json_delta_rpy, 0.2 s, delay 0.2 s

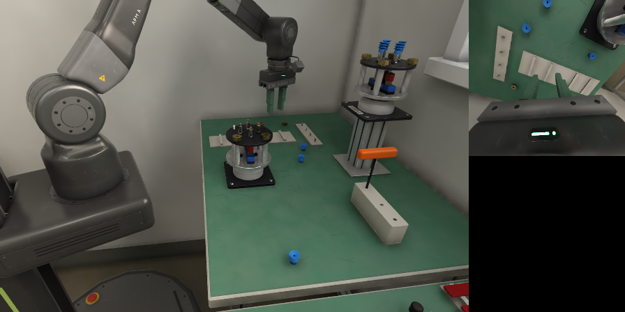R 624 65 949, 0 0 -100, -99 -11 0, 34. Base. Camera 119 -612 1259, 40 76 -51, 88 -47 -1

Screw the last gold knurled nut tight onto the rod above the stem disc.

{"arm": {"position": {"x": 30.4, "y": 23.3, "z": -18.6}, "rotation": {"roll": 0.3, "pitch": -0.4, "yaw": 18.8}}}
